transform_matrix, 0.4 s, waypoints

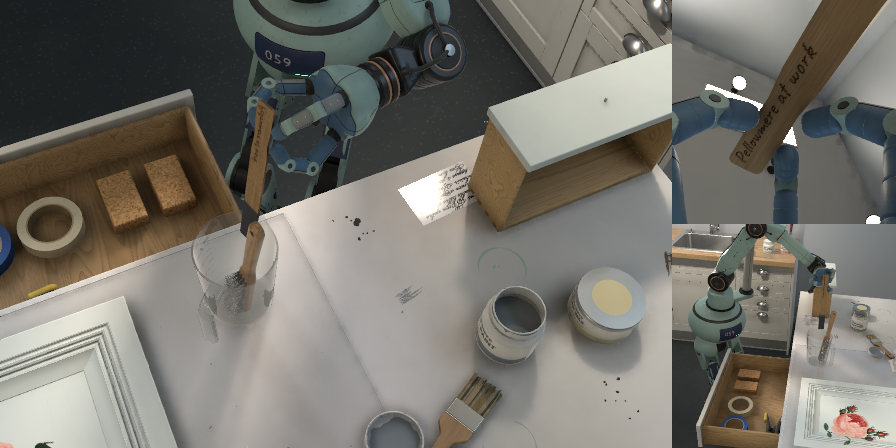R 584 175 518, 83 -55 6, 55 83 -2, 29, tips 0 -27 133, 17 11 131, -16 11 131. Camera 1131 415 1290, -51 -14 -85, -34 94 5
matrix: 0.039 0.554 0.832 0.584 -0.051 0.833 -0.552 0.175 -0.998 -0.021 0.061 0.518; gripper: 0.029; thumb: 0.000 -0.027 0.133; index: 0.017 0.011 0.131; middle: -0.016 0.011 0.131

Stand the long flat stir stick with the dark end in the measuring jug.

matrix: 0.037 0.555 0.831 0.575 -0.048 0.831 -0.554 0.176 -0.998 -0.019 0.058 0.502; gripper: 0.015; thumb: 0.000 -0.023 0.132; index: 0.016 0.009 0.130; middle: -0.016 0.008 0.131
